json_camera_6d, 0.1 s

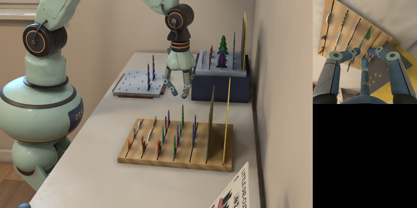R 84 -40 1367, 5 90 43, 98 4 -19, 24, tips 0 -20 147, 17 10 146, -17 10 147. Base. Camera 712, -3 -90 -43
{"arm": {"position": [0.084, -0.040, 1.367], "rotation": [0.184, -0.431, 0.883, 0.982, 0.037, -0.186], "gripper": 0.024, "thumb": [0.000, -0.020, 0.147], "index": [0.017, 0.010, 0.146], "middle": [-0.017, 0.010, 0.147]}, "base": [0.000, 0.000, 0.000]}

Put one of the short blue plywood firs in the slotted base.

{"arm": {"position": [0.101, -0.011, 1.326], "rotation": [0.184, -0.422, 0.888, 0.981, 0.026, -0.191], "gripper": 0.024, "thumb": [0.000, -0.020, 0.146], "index": [0.017, 0.010, 0.146], "middle": [-0.016, 0.010, 0.146]}, "base": [0.000, 0.000, 0.000]}
